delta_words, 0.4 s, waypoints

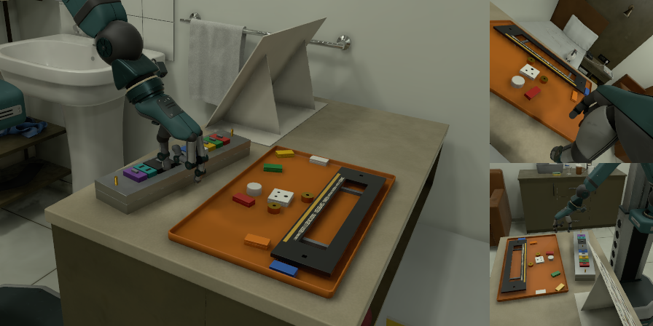R -88 387 777, 3 100 7, 83 1 -56, 36, tips 15 12 124, 15 82 125, 6 44 74. Base. Camera 475, 3 43 90, 100 -6 0

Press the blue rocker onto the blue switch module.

R right 120 down 7 near 111 tipnear 5 ccw 5 tipleft 3 open 1t500499500i499500500 B500500500
